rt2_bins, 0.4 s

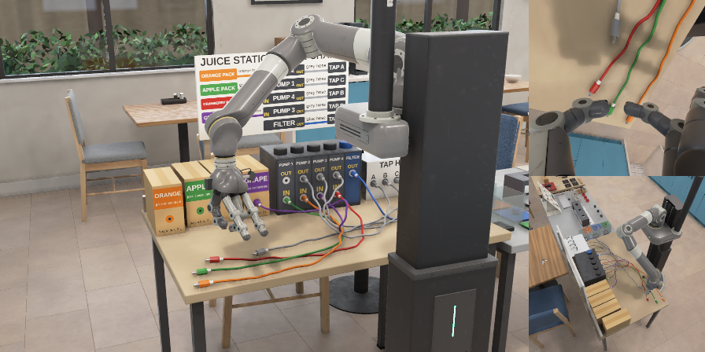R 272 434 911, -11 2 -99, -92 -37 9, 20, tips 0 -23 157, 30 121 160, 0 20 160, -30 125 157. Base. Camera -1181 764 1508, 92 -28 -29, -30 -96 -2

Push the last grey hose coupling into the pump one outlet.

0 149 68 116 139 124 153 219 128 128 128 128 127 129 128 128 128 128 128 128 128 128 128
